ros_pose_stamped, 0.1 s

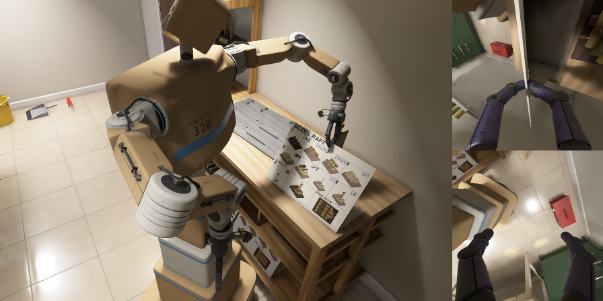R 280 -286 203, -1 -7 -100, 49 -87 5, 119, tips 0 -68 146, 0 67 147. L 431 402 257, 10 -56 -82, 39 78 -48, 0, tips 0 5 146, 0 -8 146. Base. Camera 539 -728 1010, -38 70 -60, 88 48 1
right_pose: {position: {x: 0.2802, y: -0.2859, z: 0.2033}, orientation: {x: 0.967, y: 0.254, z: -0.013, w: 0.030}}
right_gripper: {position: 0.1189}
right_thumb: {thumb_x: 0.0000, thumb_y: -0.0682, thumb_z: 0.1462}
right_index: {index_x: 0.0000, index_y: 0.0673, index_z: 0.1466}
left_pose: {position: {x: 0.4311, y: 0.4016, z: 0.2569}, orientation: {x: 0.179, y: 0.938, z: -0.278, w: 0.108}}
left_gripper: {position: 0.0000}
left_thumb: {thumb_x: 0.0000, thumb_y: 0.0047, thumb_z: 0.1458}
left_index: {index_x: 0.0000, index_y: -0.0078, index_z: 0.1458}
base: {forward: 0.0000, left: 0.0000, turn_left: 0.000}

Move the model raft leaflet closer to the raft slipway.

right_pose: {position: {x: 0.2801, y: -0.2859, z: 0.2034}, orientation: {x: 0.967, y: 0.254, z: -0.013, w: 0.030}}
right_gripper: {position: 0.1191}
right_thumb: {thumb_x: 0.0000, thumb_y: -0.0681, thumb_z: 0.1462}
right_index: {index_x: 0.0000, index_y: 0.0673, index_z: 0.1465}
left_pose: {position: {x: 0.4376, y: 0.4004, z: 0.2570}, orientation: {x: 0.179, y: 0.938, z: -0.278, w: 0.108}}
left_thumb: {thumb_x: 0.0000, thumb_y: -0.0223, thumb_z: 0.1289}
left_index: {index_x: 0.0000, index_y: 0.0343, index_z: 0.1110}
base: {forward: 0.0001, left: -0.0001, turn_left: -0.001}
